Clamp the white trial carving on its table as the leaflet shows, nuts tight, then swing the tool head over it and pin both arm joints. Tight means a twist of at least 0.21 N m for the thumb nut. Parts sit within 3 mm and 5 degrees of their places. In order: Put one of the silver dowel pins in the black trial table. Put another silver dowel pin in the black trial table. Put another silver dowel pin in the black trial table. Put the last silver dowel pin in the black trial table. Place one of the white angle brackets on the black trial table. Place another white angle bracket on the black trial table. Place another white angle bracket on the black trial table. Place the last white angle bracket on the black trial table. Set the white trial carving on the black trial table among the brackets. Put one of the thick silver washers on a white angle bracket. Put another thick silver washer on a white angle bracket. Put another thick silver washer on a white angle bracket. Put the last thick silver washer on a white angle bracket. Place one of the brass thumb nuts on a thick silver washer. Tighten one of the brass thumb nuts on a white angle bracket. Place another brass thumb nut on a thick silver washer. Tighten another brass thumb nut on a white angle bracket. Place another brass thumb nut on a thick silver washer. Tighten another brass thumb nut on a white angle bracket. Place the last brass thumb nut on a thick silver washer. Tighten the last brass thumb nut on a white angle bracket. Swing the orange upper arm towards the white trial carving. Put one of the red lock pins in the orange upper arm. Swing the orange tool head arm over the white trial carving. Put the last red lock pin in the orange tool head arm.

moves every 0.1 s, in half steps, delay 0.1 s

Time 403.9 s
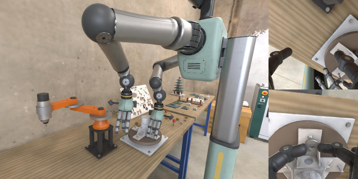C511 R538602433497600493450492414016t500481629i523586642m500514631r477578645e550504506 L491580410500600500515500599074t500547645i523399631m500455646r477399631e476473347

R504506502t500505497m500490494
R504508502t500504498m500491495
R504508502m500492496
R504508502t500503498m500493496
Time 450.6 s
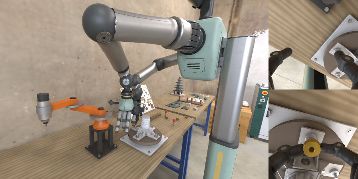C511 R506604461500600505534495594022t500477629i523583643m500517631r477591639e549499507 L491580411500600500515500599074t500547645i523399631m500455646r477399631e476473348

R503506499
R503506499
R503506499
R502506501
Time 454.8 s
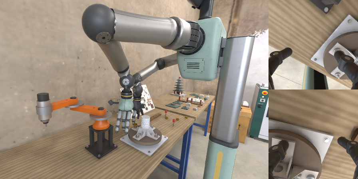C511 R510603478499600500535500594083t500450645i523602629m500551647r477602630e556497525 L491580411500600500515500599074t500547645i523399631m500455646r477399631e476473348

R541500470
R527500464t500498500
R506500464
R489500471t500496500
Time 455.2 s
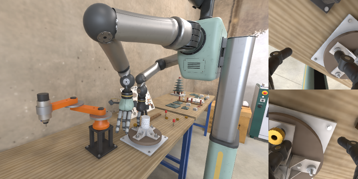C511 R515603471500600500533500594081t500452645i523602629m500551647r477602630e556498523 L492580411500600500515500599074t500547645i523399631m500455646r477399631e476473348

R471498482t500496500
R461498492t500495500
R455498512t500495499
R463500530
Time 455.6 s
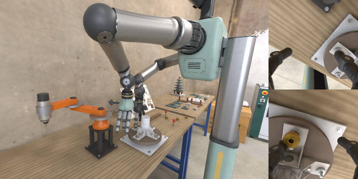C511 R508603469500600499532500595089t500444645i523602629m500551647r477602630e552498517 L492580410500600501515500599074t500547645i523399631m500455646r477399631e476473348

R481500538
R501498539t500504500
R520496534t500506501
R535498524t500506501
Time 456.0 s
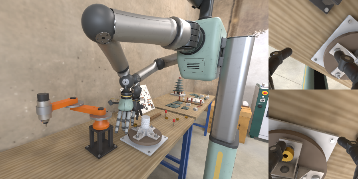C511 R506603476500600500534500594090t500443644i523602629m500551647r477602630e554497521 L491580411500600500515500599074t500547645i523399631m500455646r477399631e476473348

R545498505t500507501
R552500485
R542502469
R525500463
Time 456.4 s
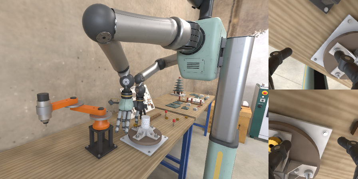C511 R515603474500600500534500594080t500453645i523602629m500551647r477602630e557498525 L492579411500600500515500599074t500547645i523399631m500455646r477399631e476473348

R504500463t500496500
R485500469t500495500
R471498482t500495500
R459498496
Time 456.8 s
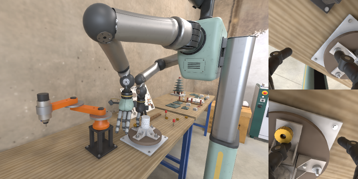C511 R513604468500600500532500595084t500449645i523602629m500551647r477602630e554499519 L492580411500600501515500599074t500547645i523399631m500455646r477399631e476473348

R457498515t500496499
R467500530
R484500537t500502500
R501500539t500504500
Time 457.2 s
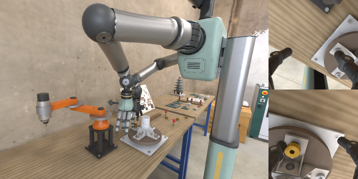C511 R505604472500600500533500594090t500443644i523602629m500551647r477602630e552497518 L491580411500600500515500599074t500547645i523399631m500455646r477399631e476473348

R519498531t500504501
R533498523t500505501
R545500506t500505501
R551502490t500505500
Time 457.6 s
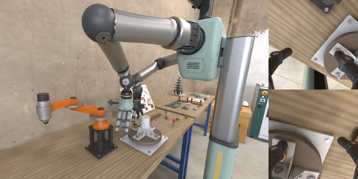C511 R509603478499600500535500594084t500449645i523602629m500551647r477602630e556497524 L491580411500600500515500599074t500547645i523399631m500455646r477399631e476473348

R543502471
R525498463
R505498462t500496500
R487498465t500494500
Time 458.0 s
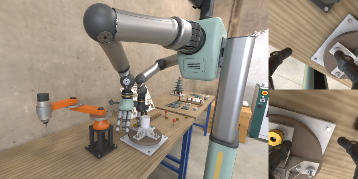C511 R515604472500600500533500594079t500454645i523602629m500551647r477602630e556498523 L492579411500600500515500599074t500547645i523399631m500455646r477399631e476473348

R470498479t500493500
R460498489t500492500
R465496501t500493500
Rt500498500
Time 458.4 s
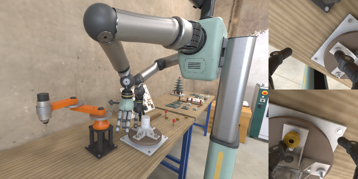C511 R509604468500600500532500595089t500444645i523602629m500551647r477602630e553498517 L491580410500600501515500599074t500547645i523399631m500455646r477399631e476473348

hold
Rt500502500
R502498505t500503500
R491498513t500505500
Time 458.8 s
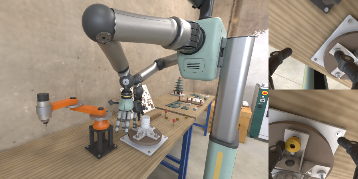C511 R508604469500600500533500594091t500442645i523602629m500551647r477602630e552498518 L491580411500600500515500599074t500547645i523399631m500455646r477399631e476473348

R480498523t500506500
R486500533t500507500
R500502537t500508500
R518500533
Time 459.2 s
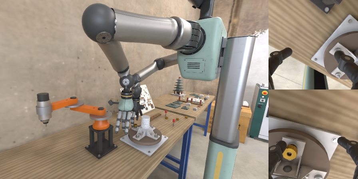C511 R505604474500600500533500594089t500444644i523602629m500551647r477602630e553497519 L491580411500600500515500599074t500547645i523399631m500455646r477399631e476473348

R533500523t500508501
R544500504
R548500488
R538500473
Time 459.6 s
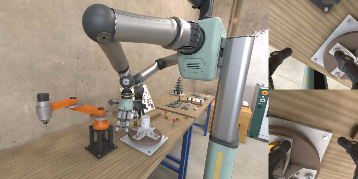C511 R512604477500600500534500594080t500453645i523602629m500551647r477602630e556497525 L491580411500600500515500599074t500547645i523399631m500455646r477399631e476473348

R522498464t500498500
R503498465t500496500
R488498468t500493500
R471498482t500492500
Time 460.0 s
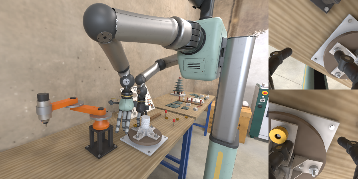C511 R514604470500600500533500594080t500453645i523602629m500551647r477602630e555499521 L492580411500600500515500599074t500547645i523399631m500455646r477399631e476473348

R459496496t500491499
R453496515t500492499
R460498531
R481500538t500502500
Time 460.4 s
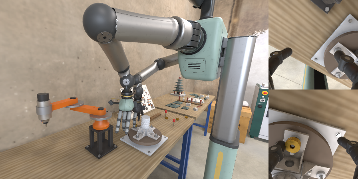C511 R506604471500600500533500595092t500441644i523602629m500551647r477602630e552498517 L491580410500600501515499599074t500547645i523399631m500455646r477399631e476473348

R502500538t500504501
R520498529t500505501
R534498521t500506501e517508528
R544500504t500507501
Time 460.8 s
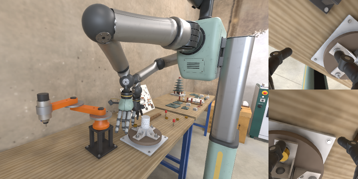C511 R508604478499600500535500594087t500446645i523602629m500551647r477602630e555497523 L491580411500600500515500599074t500547645i523399631m500455646r477399631e476473348

R553500483
R545502468t500501500
R530500462
R508498461t500497500
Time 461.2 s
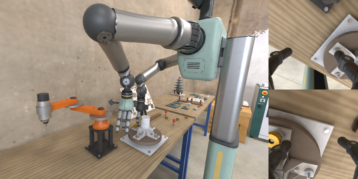C511 R516604472500600500534500594083t500450645i523602629m500551647r477602630e557499524 L492579411500600500515500599074t500547645i523399631m500455646r477399631e476473348

R488498468t500497500
R468498483
R458498497
R455498516t500498499
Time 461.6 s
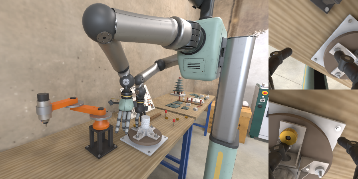C511 R510604468500600499533500595087t500446645i523602629m500551647r477602630e553499518 L491580411500600500515500599074t500547645i523399631m500455646r477399631e476473348

R460498531
R479498539t500504500
R499498538t500504500
R520498529
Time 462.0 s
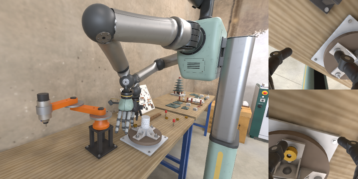C511 R505604475500600500533500594086t500447645i523602629m500551647r477602630e553498519 L491580411500600500515500599074t500547645i523399631m500455646r477399631e476473348

R536498518t500501500
R545498502
R552498485
R548500467
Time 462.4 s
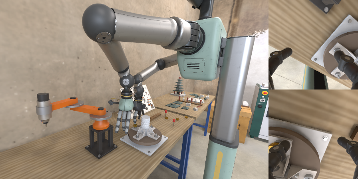C511 R512604477500600500534500594082t500451645i523602629m500551647r477602630e557498525 L491580411500600500515500599074t500547645i523399631m500455646r477399631e476473348

R530500462t500496500
R507500463
R487500470
R469498485
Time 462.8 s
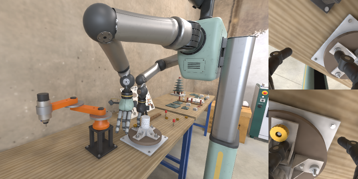C511 R514604469500600500533500594086t500447645i523602629m500551647r477602630e555500521 L491580411500600501515500599074t500547645i523399631m500455646r477399631e476473348

R458496502
R455496519t500501500
R460496531
R480498537t500506501
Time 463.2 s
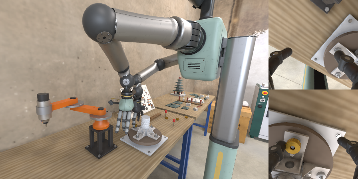C511 R505604472500600500533500594089t500444644i523602629m500551647r477602630e552498517 L491580411500600500515500599074t500547645i523399631m500455646r477399631e476473348

R495500538t500506501
R497498526t500505501
R491496511t500501500
R492498502
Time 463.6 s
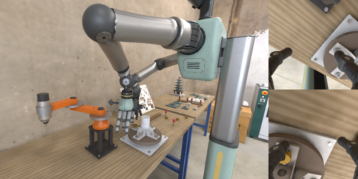C511 R503604477500600500533500594084t500449645i523602629m500551647r477602630e553497519 L491579411500600500515500599074t500547645i523399631m500455646r477399631e476473348

Rt500499500
Rt500499500
hold
hold
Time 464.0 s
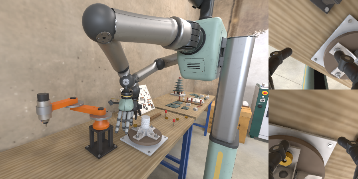C511 R503604477500600500533500594085t500448645i523602629m500551647r477602630e553497519 L491580411500600500515500599074t500547645i523399631m500455646r477399631e476473348

hold
R494498474502494501500t500503500m500497500
R486498447503488499500t500507499m500493500
R497498435504484497500t500510495m500490495
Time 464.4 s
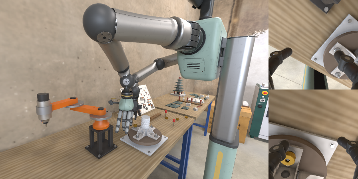C511 R501604470500600501528499596078t500451645i523602629m500547647r477602630e550498513 L491580411500600500515500599074t500547645i523399631m500455646r477399631e476473348

R512498441505484498500t500510492m500488490
R525500454504484500500t500508492m500489486
R532502472504486500500t500507491m500490488
R524506486504486500500t500508490m500490493
